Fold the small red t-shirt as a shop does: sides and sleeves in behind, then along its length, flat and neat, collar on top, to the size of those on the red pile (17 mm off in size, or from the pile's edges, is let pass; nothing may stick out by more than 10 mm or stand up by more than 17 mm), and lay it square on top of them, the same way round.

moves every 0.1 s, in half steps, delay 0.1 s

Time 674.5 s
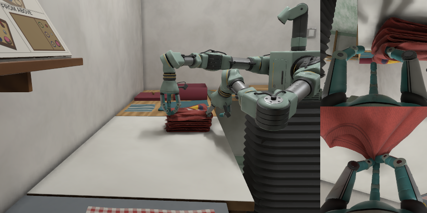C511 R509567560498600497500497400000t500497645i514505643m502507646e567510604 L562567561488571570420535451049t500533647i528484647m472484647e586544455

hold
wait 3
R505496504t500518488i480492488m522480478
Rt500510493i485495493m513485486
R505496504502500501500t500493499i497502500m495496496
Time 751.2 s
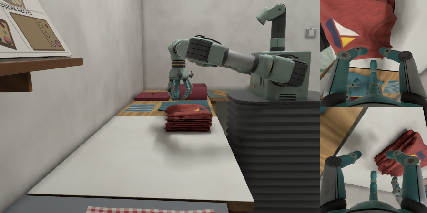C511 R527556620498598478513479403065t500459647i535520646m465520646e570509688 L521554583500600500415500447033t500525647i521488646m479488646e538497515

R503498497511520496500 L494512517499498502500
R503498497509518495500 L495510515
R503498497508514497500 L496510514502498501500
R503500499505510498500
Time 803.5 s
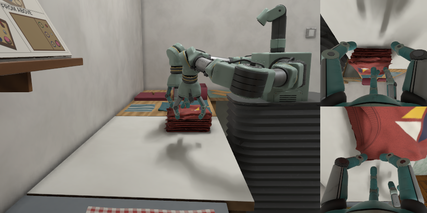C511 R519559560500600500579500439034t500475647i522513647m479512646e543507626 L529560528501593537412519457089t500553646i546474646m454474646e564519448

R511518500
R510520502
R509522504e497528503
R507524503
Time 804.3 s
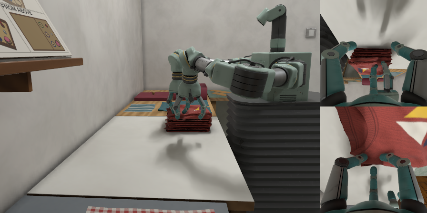C511 R521566560500600500579500439034t500475647i522513647m479512646e542512627 L529560528501593537412519457089t500553646i546474646m454474646e564519448

hold
R503504503
hold
hold
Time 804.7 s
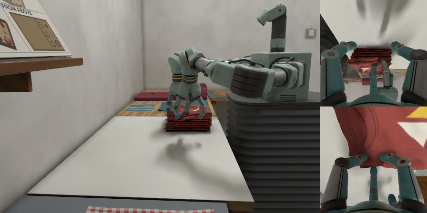C511 R521568560500600500579500439034t500475647i522513647m479512646e542514627 L529560528501593537412519457089t500553646i546474646m454474646e564519448

hold
Rt500505500i496497500m503498501
R502498501501500503500i495497500
R503498499t500505500m504498500
Rt500506500i495497500m505497500
R502498496500500500500i495497500m505497500
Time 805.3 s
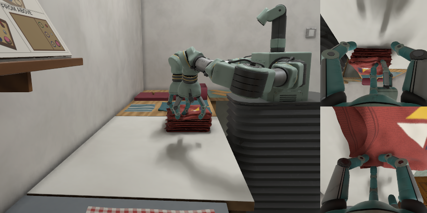C511 R521568560499600500579501439026t500479647i518511647m482511647e542514627 L529560528501593537412519457089t500553646i546474646m454474646e564519448

Rt500506500i495497500m505497500
R502500496t500506499i494496499m505497499
R502500496t500506499i494496499m505497499
Rt500506500i494496499m505497500
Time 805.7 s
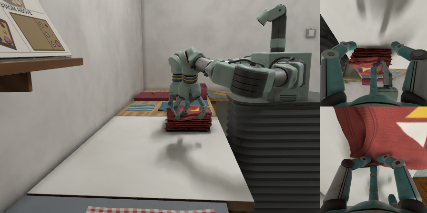C511 R520568560500600500579501439012t500486647i513508647m488507647e542514626 L529560528501593537412519457089t500553646i546474646m454474646e564519448

R502498496i494497499
Rt500505500i494497500m505497500
Rt500507499i494496499m506496499
R503498499t500503499i497498499m507496499
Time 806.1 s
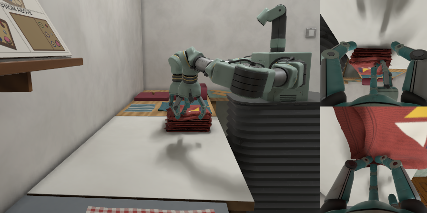C511 R520568559500600500579501439007t500489648i510506649m490506648e542513626 L529560528501593537412519457089t500553646i546474646m454474646e564519448

Rt500504498i495497498m505497498
Rt500513494i484491491m515491491
R502500501t500521488i474486482m525486482
Rt500527484i467482474m531482474
Rt500526484
Rt500525484
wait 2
R502494501497500501500
R504490502496500500500
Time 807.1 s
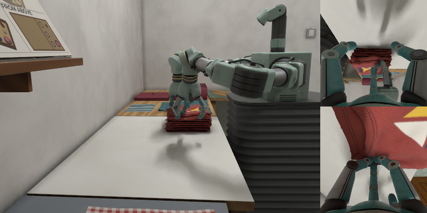C511 R520568559500600500579501439003t500491648i508504648m491505649e542513626 L529560528501593537412519457089t500553646i546474646m454474646e564519448

R503486503491500500500
R505482504491500500500
R504480506488500501500
R506478507488500501500
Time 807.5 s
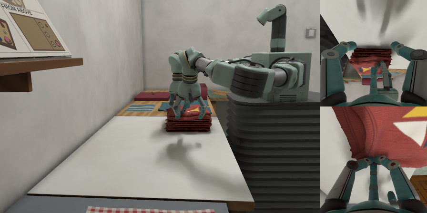C511 R521566559500600497579498439003t500491648i508504648m491505649e542513628 L529560528501593537412519457089t500553646i546474646m454474646e564519448

R506476507487500501500
R508478508487500501500
R507478510486500502500
R508480512484500502500
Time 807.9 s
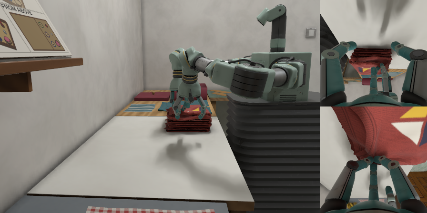C511 R521564559499600491579495439003t500491648i508504648m491505649e542514631 L529560528501593537412519457089t500553646i546474646m454474646e564519448

R508480512484500502500
R507482514484500502500
R507482514485500500500
R507484514485500500500
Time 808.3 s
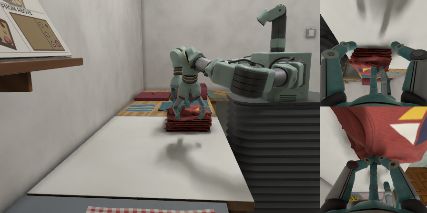C511 R522561561498598482579490440003t500491648i508504648m491505649e543515638 L529560528501593537412519457089t500553646i546474646m454474646e564519448

R507486514487500501500
R507488514487500501500
R507490514488500501500
R506492516488500501500
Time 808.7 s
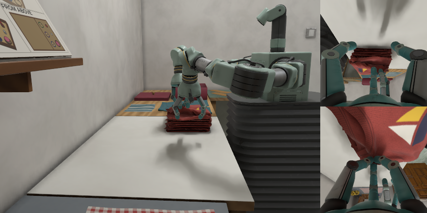C511 R523559562498597475579486440003t500492648i508504648m491505649e544518643 L529560528501593537412519457089t500553646i546474646m454474646e564519448

R507494514490500502500
R506496511491500500500
hold
hold
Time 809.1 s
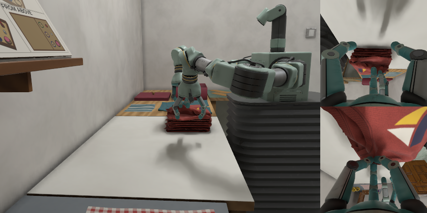C511 R523558564497595470579484441003t500492648i508504648m491505649e545520647 L529560528501593537412519457089t500553646i546474646m454474646e564519448

hold
R504496506497500501500
R505494509495500502500
R507494514490500502500
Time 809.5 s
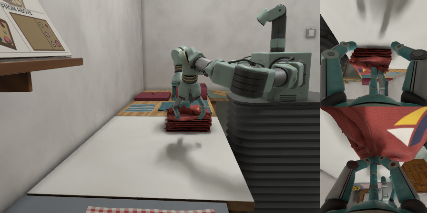C511 R523558564498595469579483441003t500492648i508504648m491505649e545520647 L529560528501593537412519457089t500553646i546474646m454474646e564519448

R508492517488500501500
R512492518484500502500
R511490520484500502500
R513490521482500501500
